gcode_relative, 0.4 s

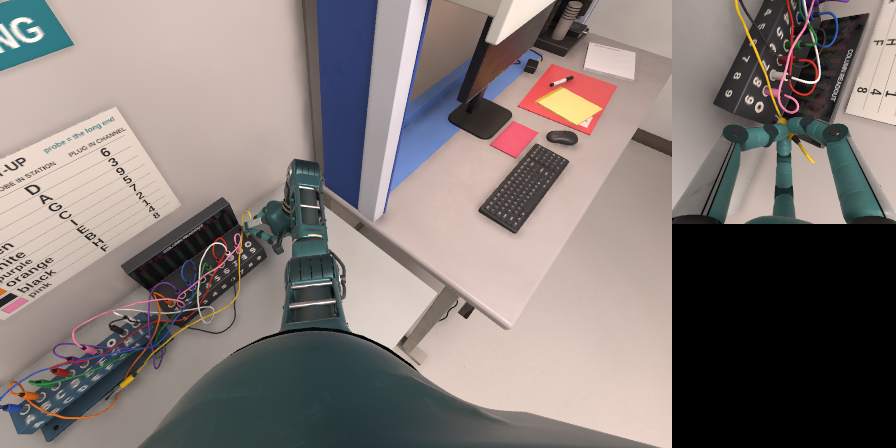R 590 114 990, 22 77 -59, 61 36 70, 3, tips 0 -3 147, 11 7 151, -12 7 151. Base. Camera 100 -14 1689, 55 -11 -83, -20 -98 0

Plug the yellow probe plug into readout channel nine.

G91 G1 X1.2 Y11.2 Z5.5 A-12.0 B-10.5 C26.4 S0.0
